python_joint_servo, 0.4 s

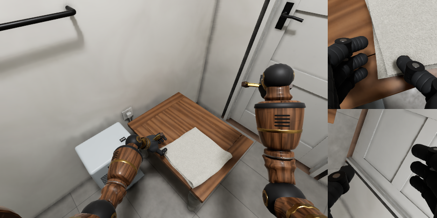R joints 32 13 103 -11 -97 6, 676 -400 887, 56 -41 -72, 76 -9 64, 71, tips 0 -45 145, 23 44 147, 0 44 147, -23 44 147. L joints 20 -7 56 35 -52 3, 639 33 514, 42 -56 -72, -90 -38 -23, 36, tips 0 27 145, 23 -26 147, 0 -26 147, -23 -26 147. Torso joints 607. Head 3 46. Camera 131 4 1332, 70 3 -72, 5 -100 0
right.servo_j([0.556, 0.222, 1.797, -0.198, -1.701, 0.098])
right.gripper.move(0.071)
right.move_thumb(0.000, -0.045, 0.145)
right.move_index(0.023, 0.044, 0.147)
right.move_middle(0.000, 0.044, 0.147)
right.move_ring(-0.023, 0.044, 0.147)
left.servo_j([0.341, -0.129, 0.981, 0.610, -0.903, 0.044])
left.gripper.move(0.036)
left.move_thumb(0.000, 0.027, 0.145)
left.move_index(0.023, -0.026, 0.147)
left.move_middle(0.000, -0.026, 0.147)
left.move_ring(-0.023, -0.026, 0.147)
torso.move(0.607)
head.move(0.050, 0.798)

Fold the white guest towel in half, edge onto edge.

right.gripper.move(0.072)
right.move_thumb(0.000, -0.046, 0.145)
left.servo_j([0.378, -0.169, 0.903, 0.439, -0.904, 0.278])
left.gripper.move(0.049)
left.move_thumb(0.000, 0.035, 0.145)
left.move_index(0.023, -0.034, 0.147)
left.move_middle(0.000, -0.034, 0.147)
left.move_ring(-0.023, -0.034, 0.147)
